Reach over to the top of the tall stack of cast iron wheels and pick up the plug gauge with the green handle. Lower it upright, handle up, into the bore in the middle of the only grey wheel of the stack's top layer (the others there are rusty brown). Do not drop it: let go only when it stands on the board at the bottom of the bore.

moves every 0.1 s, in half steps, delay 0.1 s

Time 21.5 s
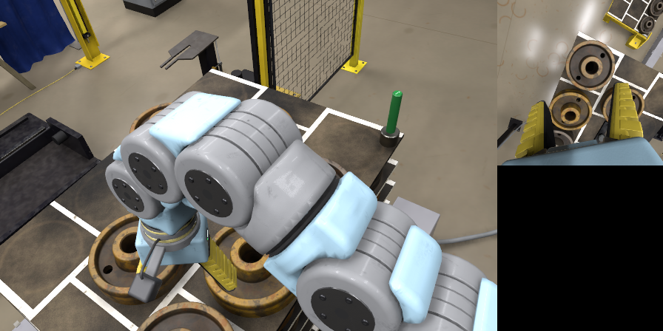C547 R465632318493599492400492494092e516577291

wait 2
R499500507500502500500
R497500516502506501500
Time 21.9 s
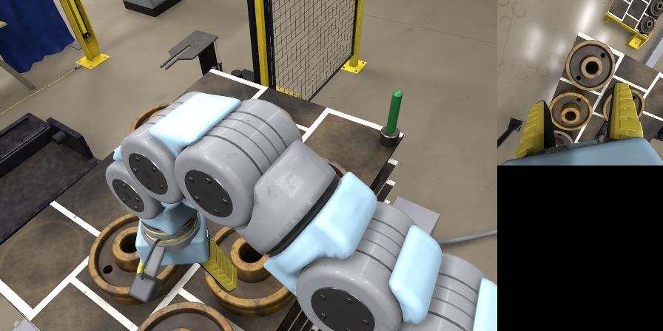C547 R465633319493599492400493495092e516576292

R497500526505508504500e500512510
R497500536505510504500e502520517
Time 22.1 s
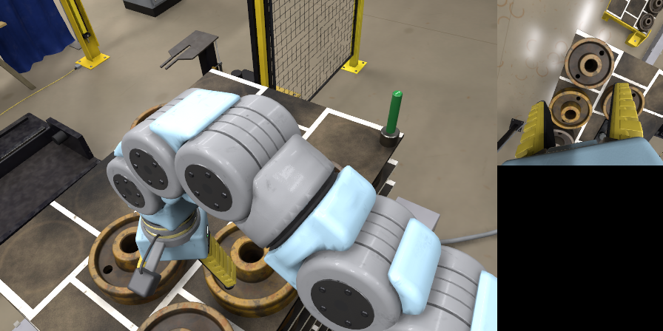C547 R465632322492599494400491498092e516577293

R496500546506514505500e501516527
R494498552507518508500e503518531
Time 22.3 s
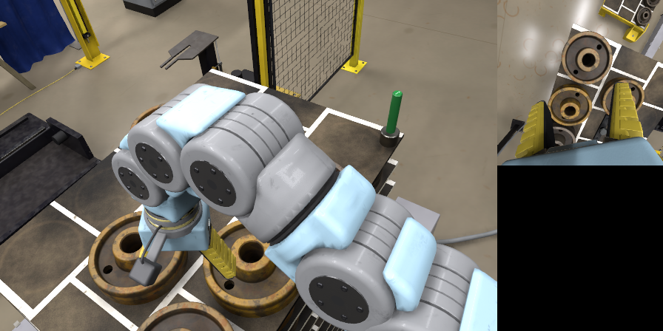C547 R465633327490599497401490503092e516579296

R496500559507520508500e505524535
R497502567508520509500e508528535
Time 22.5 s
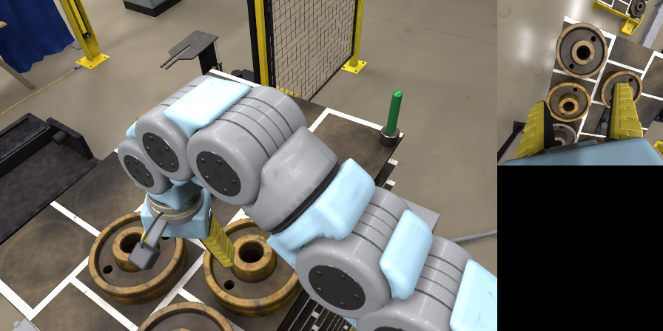C547 R464632333487599500401487510092e517581300

R497506567507520511500e510536542
R500508570507522511500e512542546
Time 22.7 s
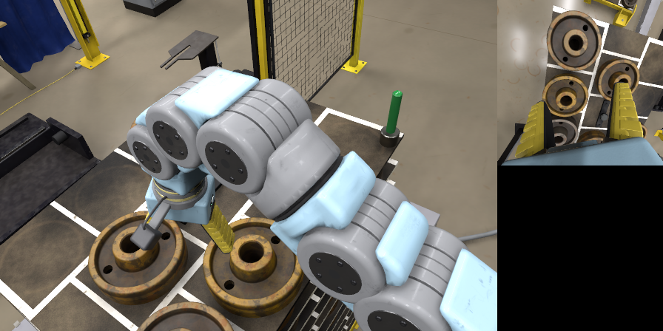C547 R464633341484599504403483518092e518584305

R503510572506522512500e516540547
R506514572506524512500e518544548
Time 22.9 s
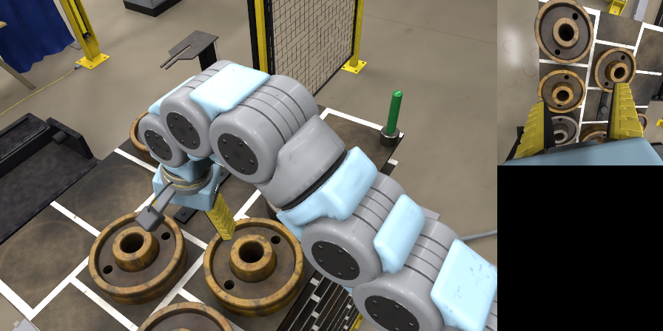C547 R464634349480598508406479525092e519587310

R509518569506524512500
R508516566504522514500
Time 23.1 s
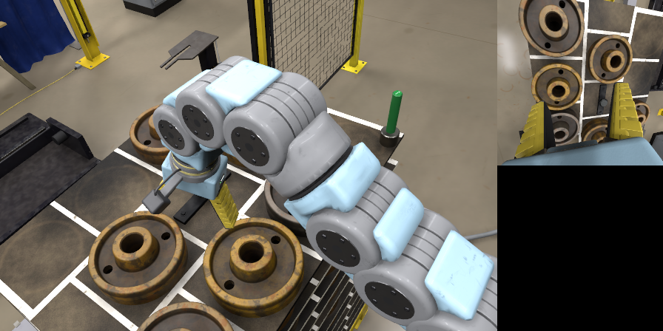C547 R465636356477597512409475534092e521592314

R511514563503520515500
R516518559500520516500
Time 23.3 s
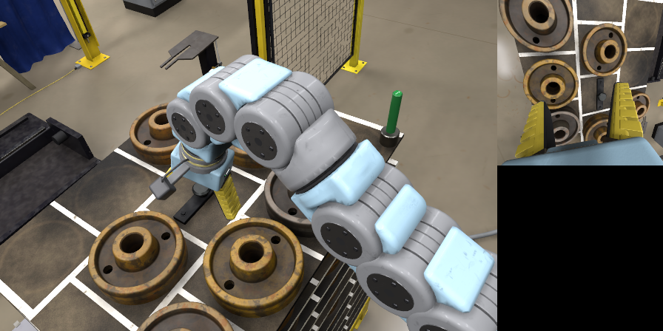C547 R467638364473595514414470541092e523594318

R516520554499520514500
R518518548499518514500
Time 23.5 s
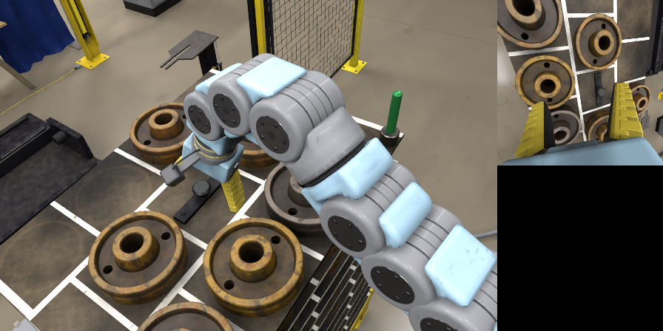C547 R468640370470594516419466547092e526596321

R520518542499518514500
R521518538498516512500
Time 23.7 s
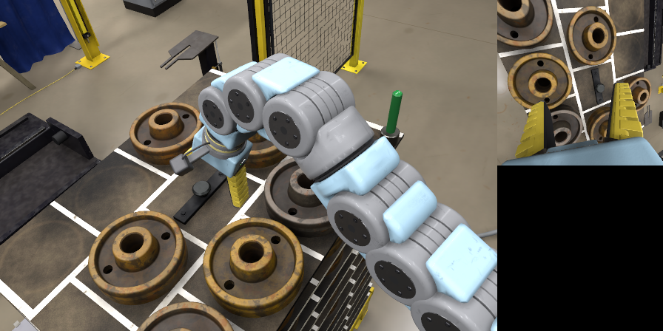C547 R471642375466592517424462553092e529600323

R518514532498514512500
R517512527498512512500
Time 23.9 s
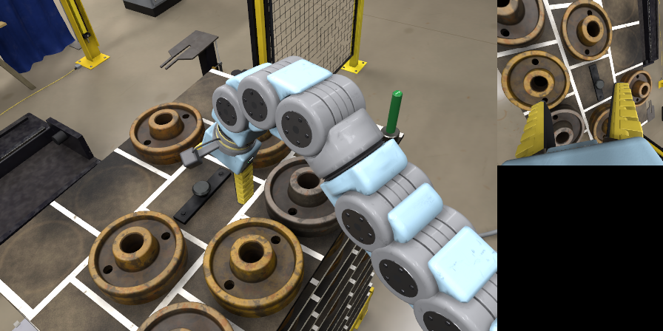C547 R473643378463591518429460558092e532602325

R515512520498510509500
R513510516497508507500e548594590
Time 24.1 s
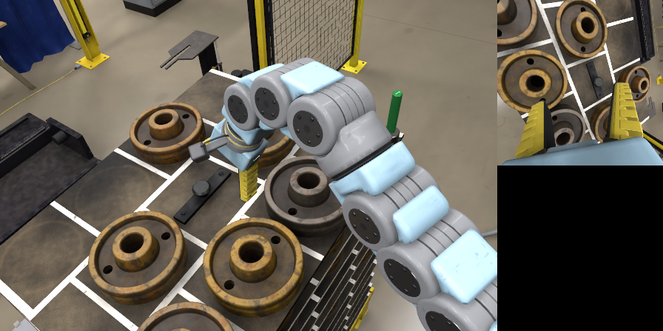C547 R475644381460590519433458561092e534604326

R508508512496506505500e547592592
R513520506494504508500e550588579
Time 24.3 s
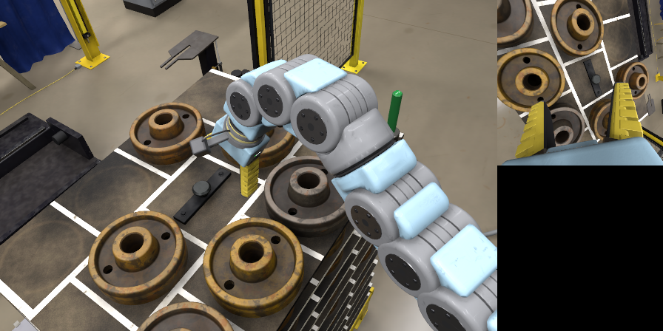C547 R473643383461590522433457561092e534607331

hold
hold
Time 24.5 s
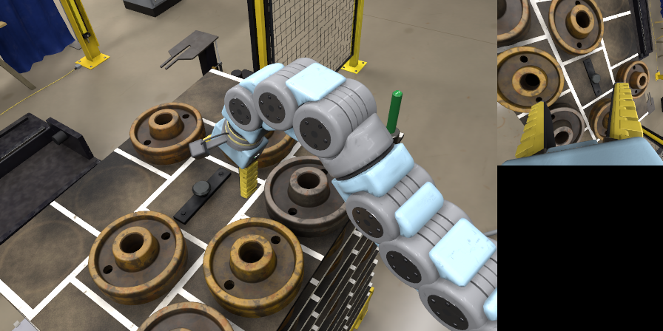C547 R474644383461590521434457562092e537612335

hold
R503502500
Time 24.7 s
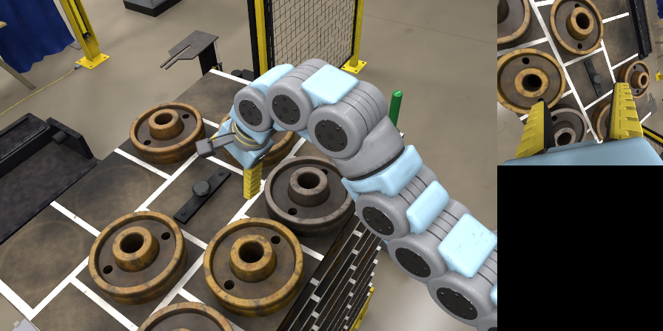C547 R476646382459589519436457563092e540616337

R500496500499500502500
R508502512497504503500
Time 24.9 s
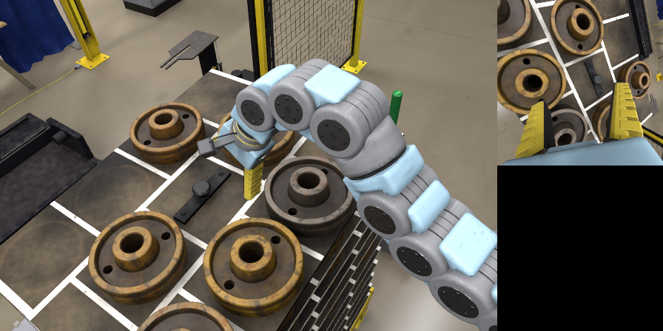C547 R476646383458589519436457563092e540616337

R521506535495512509500
R539506557492518517500
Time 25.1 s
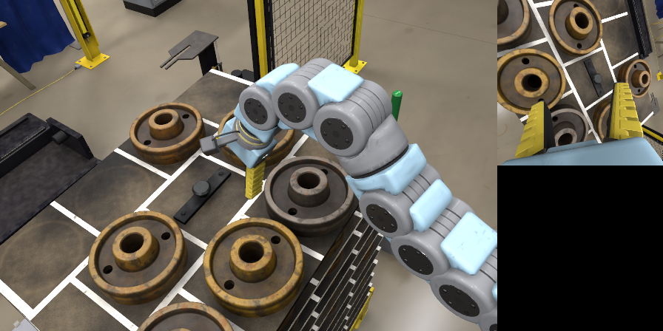C547 R478646386457588519440456567092e543617340

R552508566489524520500
R563508569489528520500
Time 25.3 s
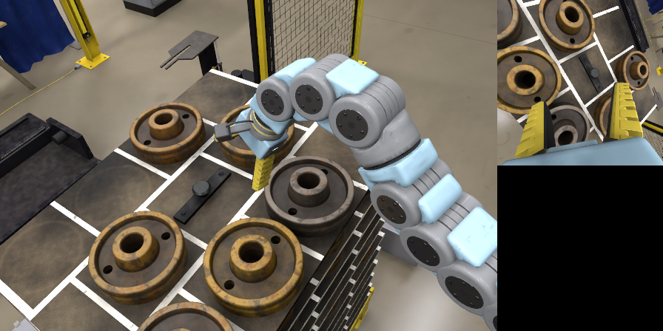C547 R484647393452586520450455574092e550620345

R568508565489528520500
R575510563489528520500
